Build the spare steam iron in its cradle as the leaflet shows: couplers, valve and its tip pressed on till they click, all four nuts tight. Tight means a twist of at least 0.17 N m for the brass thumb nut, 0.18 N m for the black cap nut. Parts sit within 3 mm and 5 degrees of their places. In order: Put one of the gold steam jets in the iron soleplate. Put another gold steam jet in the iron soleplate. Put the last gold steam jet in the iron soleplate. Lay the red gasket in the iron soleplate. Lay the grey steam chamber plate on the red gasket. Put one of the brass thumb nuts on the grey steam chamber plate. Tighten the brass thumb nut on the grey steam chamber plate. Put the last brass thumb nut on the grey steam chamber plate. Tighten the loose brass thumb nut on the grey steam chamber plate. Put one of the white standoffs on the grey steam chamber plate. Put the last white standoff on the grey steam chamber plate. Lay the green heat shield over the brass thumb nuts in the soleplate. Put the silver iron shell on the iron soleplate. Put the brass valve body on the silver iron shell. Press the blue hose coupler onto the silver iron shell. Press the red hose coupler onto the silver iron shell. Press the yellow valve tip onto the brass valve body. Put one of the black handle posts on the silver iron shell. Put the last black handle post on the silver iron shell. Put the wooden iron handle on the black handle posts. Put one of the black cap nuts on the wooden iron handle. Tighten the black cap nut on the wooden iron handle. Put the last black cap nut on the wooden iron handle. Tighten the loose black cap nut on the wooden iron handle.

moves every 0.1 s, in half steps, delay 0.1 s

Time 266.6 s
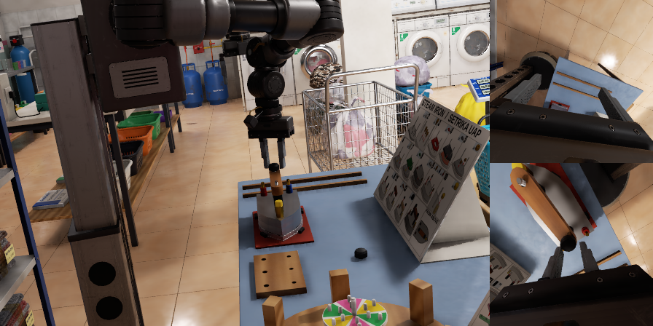C516 R504604608500600499407500537032e535510564 L490559699500600500599500517110e449476740

R483498464
R486500475
hold
hold
hold
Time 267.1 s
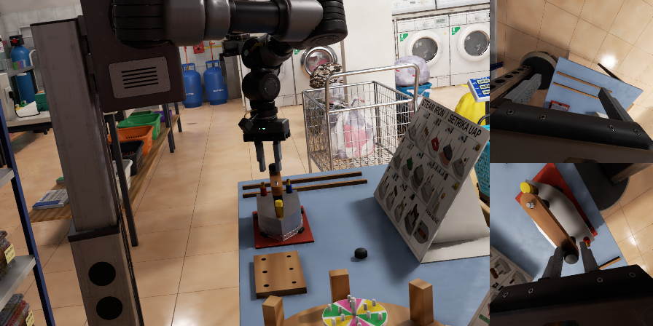C516 R501604602500600499407501537032e536511560 L490559699500600500599500517110e449476740

hold
R508500497
R516500495
R520500508
R517500524
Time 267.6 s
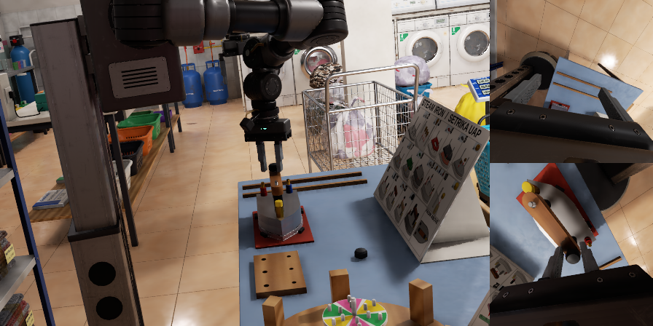C516 R503604602500600499407500537032e537510559 L490559699500600500599500517110e449476740

R520500535
R520500535
R507500526
R491500513
R481500492
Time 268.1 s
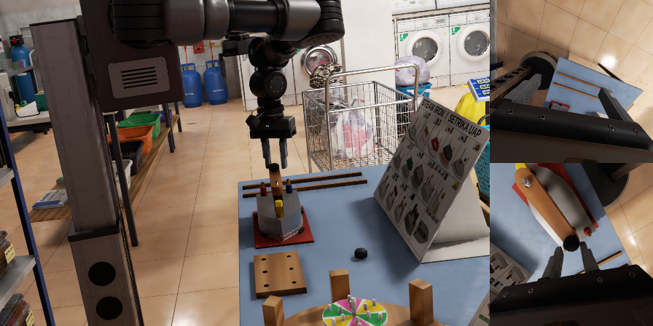C516 R506604608500600499407500537032e535510562 L490559699500600500599500517110e449476740

R481500476e504498493
R480498465e507496486
R483498464
R494500472
R508500484
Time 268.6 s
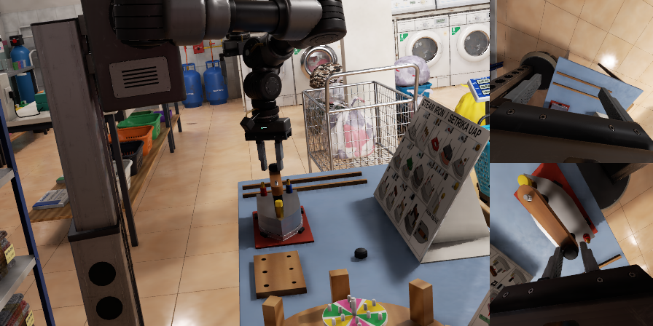C516 R502604604501600500407501537032e536510561 L490559699500600500599500517110e449475740

R518500505
R517500523
R518500534
R520500535
R507500526
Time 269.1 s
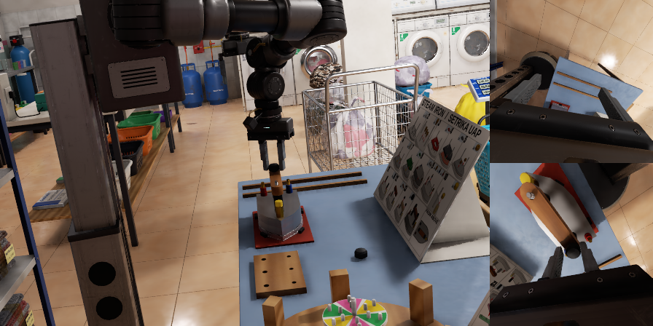C516 R504604605500600499407500537033e536510561 L490559699500600500599500517110e449475740

R494500512
R483500493
R482500475
R483498464
R483498464
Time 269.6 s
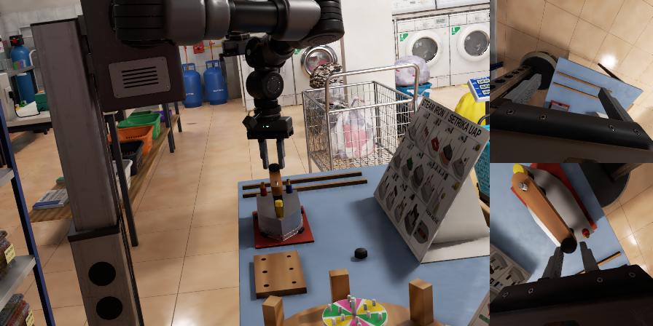C516 R504604607500600499407501537033e535510563 L490559699500600500599500517110e449475740

R496500473
R513500484
R521500504
R519500524
R520500535
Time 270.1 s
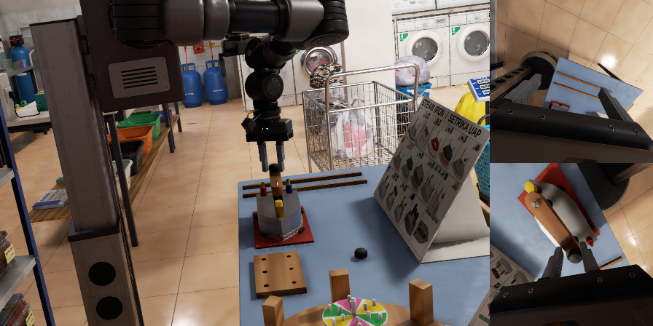C516 R503604602500600499407500537033e537511558 L490559699500600500599500517110e449475740

R520500535
R508500527e491492522
R493498514
R483498493
R482500475
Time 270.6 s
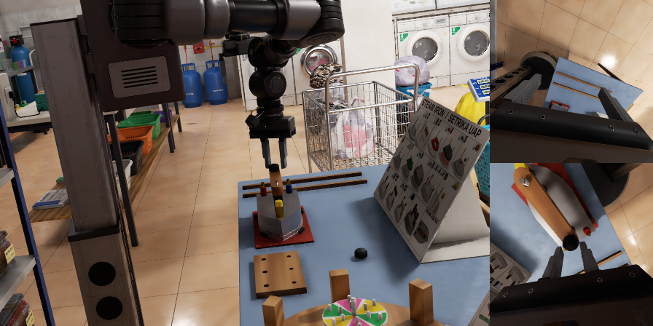C516 R505604609500600499407500537032e535510563 L490559699500600500599500517110e449475740

R483500464
R485500465
R496500473
R510500485
R517498507
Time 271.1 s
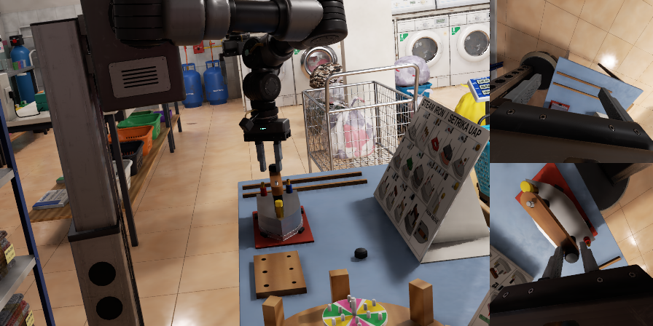C516 R502604602500600499407500537032e537511560 L490559699500600500599500517110e449475740

R516500526
R517498536
R519500537
R509500521
R496500503
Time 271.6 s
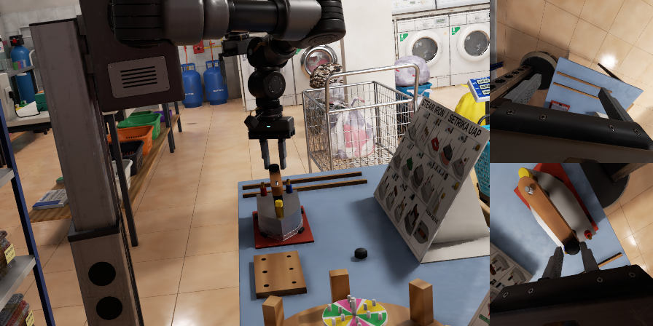C516 R505604607499600499407500537033e536510561 L490559699500600500599500517110e449475740

R489500487
R489500483
R494500486
hold
hold
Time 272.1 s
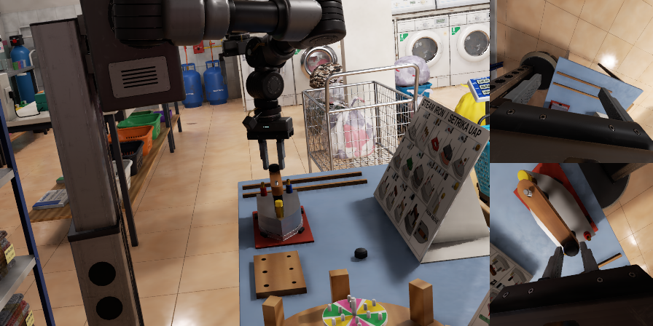C516 R504604605500600499407500537032e536511561 L490559699500600500599500517110e449475740

hold
R500500500500456500503e499486506
R500500500500410500500
R501500498499384502500
R498500499499382502500e500472509
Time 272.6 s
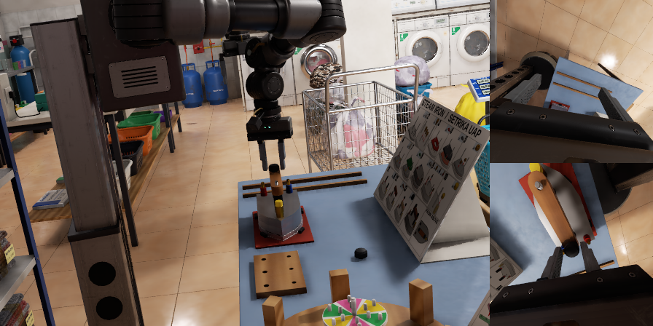C516 R504604605500600499401500510035e536508562 L490559699500600500599500517110e449475740

R501500498500382500500
R501498498500380500500
R500498500500382500500
R500500500499380502500
R500500500499380502500e499496502
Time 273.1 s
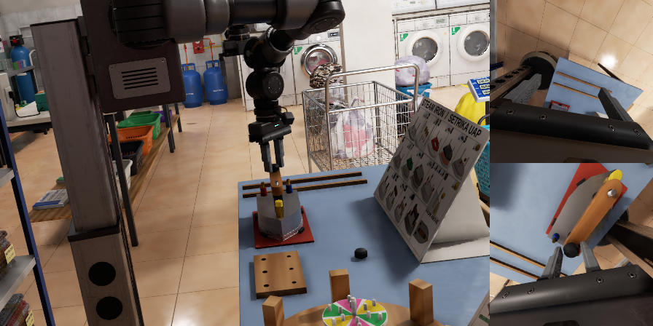C516 R504604605500600499438500422035e535503565 L490559699500600500599500517110e449476740

R500500500500388500500
R498500499502426501500
hold
R501498498500494500500
R500500500500500500482
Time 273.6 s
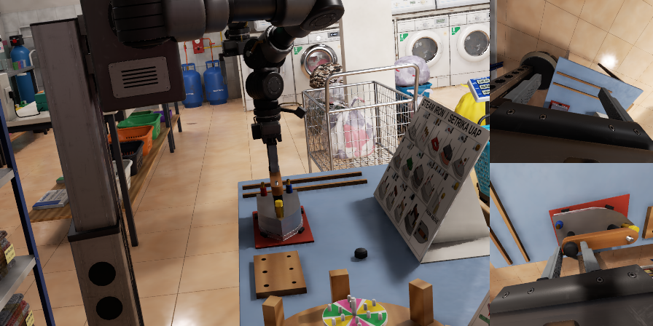C516 R504604605500600500507500400035e535501565 L490559699500600500599500517110e449475740

R500500500
hold
hold
hold
hold
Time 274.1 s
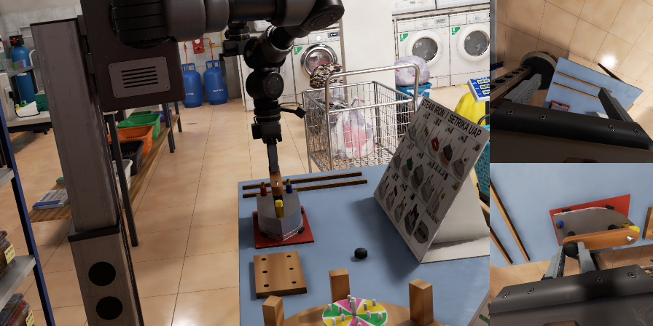C516 R504604606500600500507500400025e535501565 L490559699500600500599500517110e449475740

R501500498498504499500
R501500498498524499500
R501500498498544499500
R501500498500558500500
R501500498500560500500
R501500498500562500500
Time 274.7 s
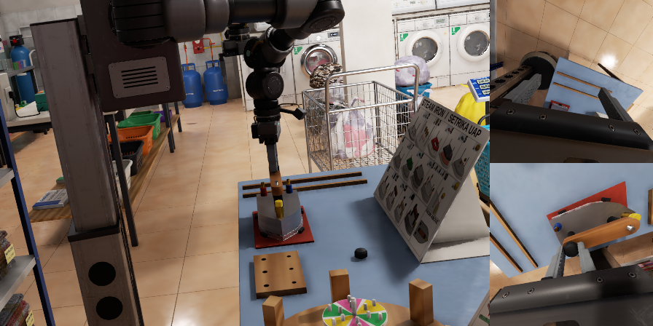C516 R504604606500600499482499402025e535503564 L490559699500600500599500517110e449475740

R501500498500560500500
R501500498498560499500
R501500498498560499500e501504498
R501500498498562499500
R501498498500560500500
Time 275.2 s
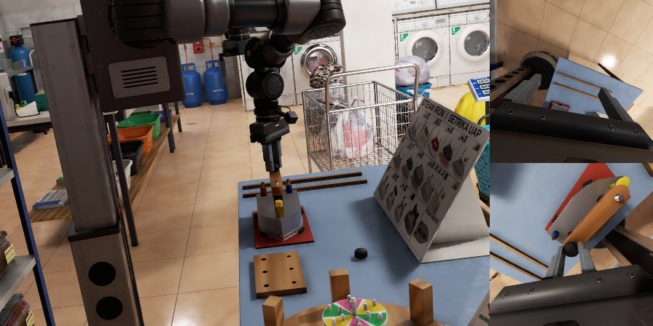C516 R504604605500600499436499423025e536506563 L490559699500600500599500517110e449475740

R501498498500560500500
R501498498500560500500
R501498498500548500500
R501498498500532500500
R500500500500492500500
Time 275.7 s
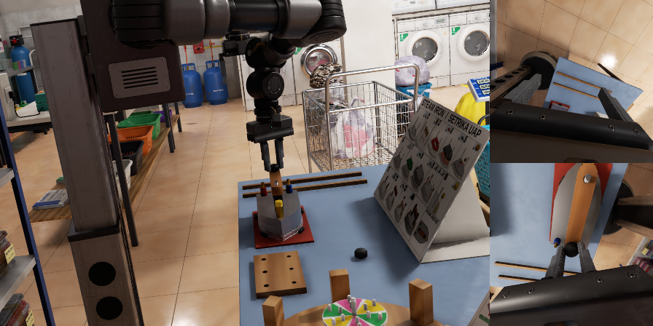C516 R504604605500600499408499461025e536509562 L490559699500600500599500517110e449476740

R500500500500482500500
hold
hold
hold
R500500500500498500515
R500500500500498500512
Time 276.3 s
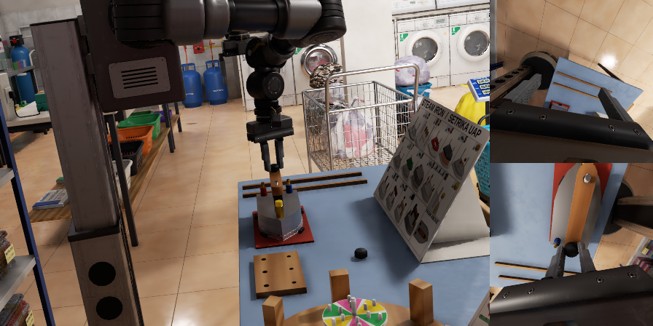C516 R504604605500600499409499458025e536509561 L490559699500600500599500517110e449476740

hold
hold
R498494499
R500478496
R506464489500498500500
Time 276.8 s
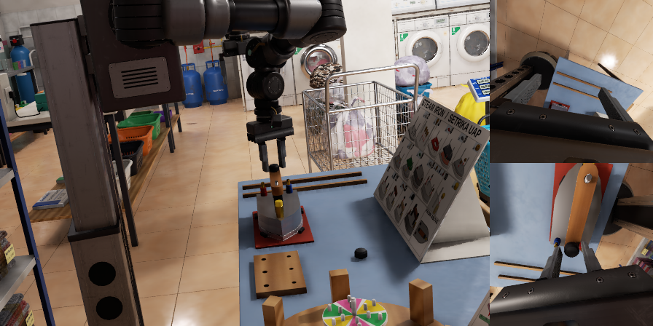C516 R504604605500600499409499458037e536509562 L490559699500600500599500517110e449476740

R519458472500496500500e516450474
R533462450500494500509e522436457
R548478421500490500500e532448426
R556498401500486500500e532478400
R561516392500486500500e532498383
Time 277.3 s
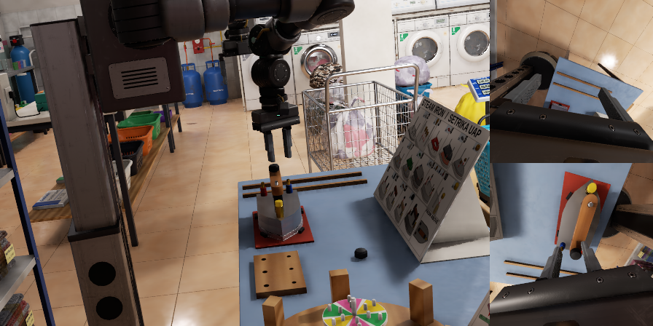C516 R509595596500600499411500454037e540498553 L490559699500600500599500517110e449476740

R557528395502486501500
R556538398500486500500
R556544403500486500500
R557550404500486500500
R559552405500484500500e494524395
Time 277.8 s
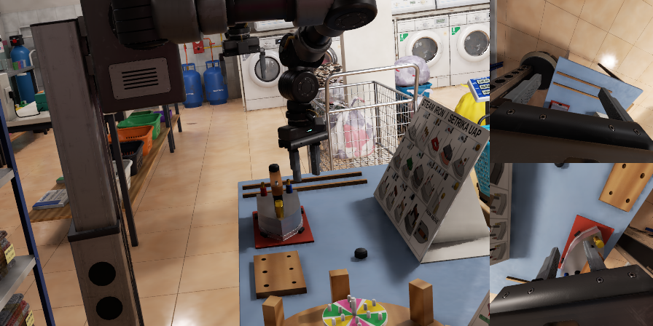C516 R523603571500600500418500443046e545501524 L490559699500600500599500517110e449476740

R557554404500484500500e488522406
R558552402501486498500e483522403
R556550403501486498500e475536397
R555548409501486498500e473534409
R547552423500488500500e475536435
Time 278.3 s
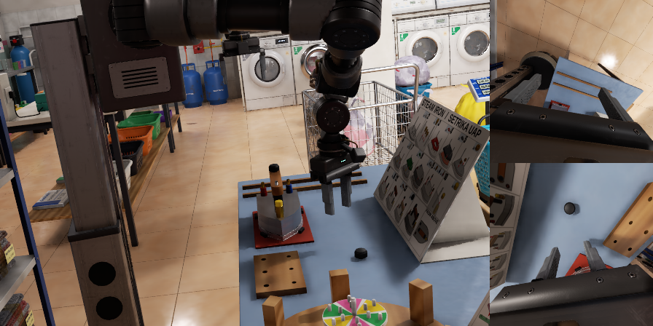C516 R537615547500600500425500433046e541508499 L490559699500600500599500517110e449476740

R535550446500492500500e480538460
R519542472e485536476
R507530490e489534490
R503516499
hold
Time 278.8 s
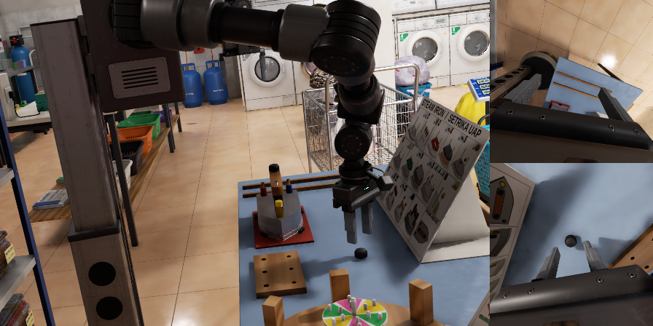C516 R545626535500600500430500429046e537516489 L490559699500600500599500517110e449476740

hold
R499510502
R499522502
R499536502500498500500
R499542502
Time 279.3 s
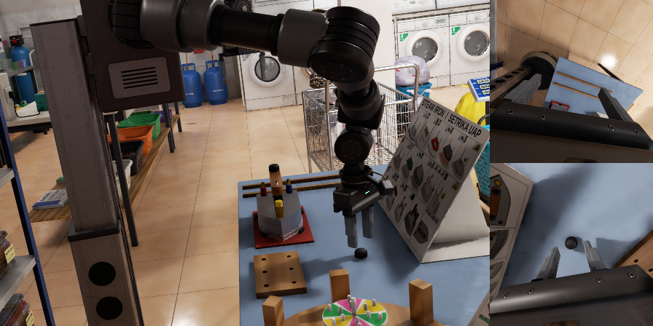C516 R545629535500600500430500429046e536519489 L490559699500600500599500517110e449476740

R499538502
R497526501
hold
hold
R500500500
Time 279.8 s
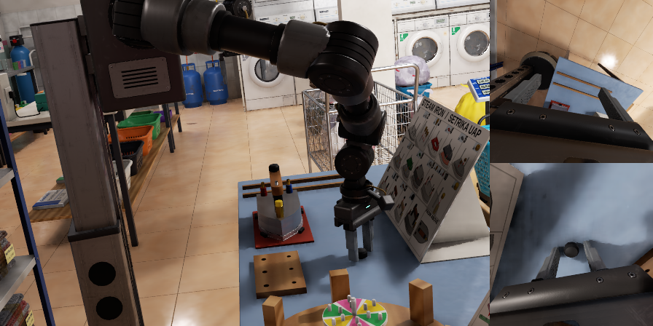C516 R544637535500600500430500428046e536524491 L490559699500600500599500517110e449476740

R500500500500500500475
hold
hold
hold
hold
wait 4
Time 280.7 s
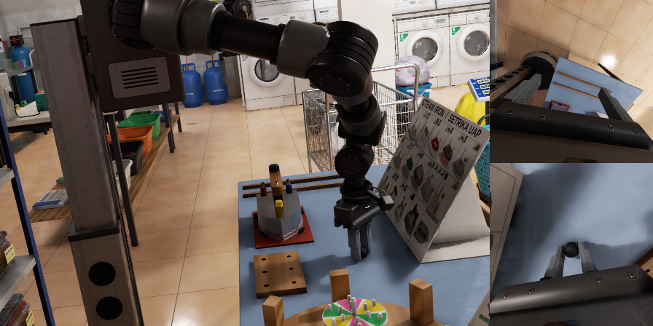C516 R544637535500600500430500428027e536524491 L490559699500600500599500517110e449476740

hold
R500500500500500500491
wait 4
R498484499
R496462500
R487432504500496500500
R473412513500488500500e510442489
R453410525500480500500e514438503
